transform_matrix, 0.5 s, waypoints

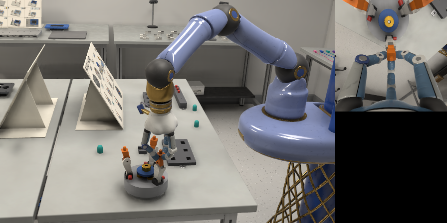R 541 272 976, -8 -8 -99, -100 -5 8, 13, tips 0 -17 146, 16 9 146, -7 4 142. Base. Camera 688 1241 1526, -15 -91 -39, -99 14 4
matrix: 0.056 -0.995 -0.077 0.541 -0.996 -0.050 -0.080 0.272 0.076 0.081 -0.994 0.976; gripper: 0.013; thumb: 0.000 -0.017 0.146; index: 0.016 0.009 0.146; middle: -0.007 0.004 0.142
base: 0.000 0.000 0.000

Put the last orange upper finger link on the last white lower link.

matrix: 0.046 -0.999 -0.012 0.539 -0.998 -0.046 -0.043 0.271 0.042 0.014 -0.999 0.967; gripper: 0.000; thumb: 0.000 -0.010 0.143; index: 0.008 0.001 0.142; middle: -0.007 0.004 0.141
base: 0.000 0.001 0.000
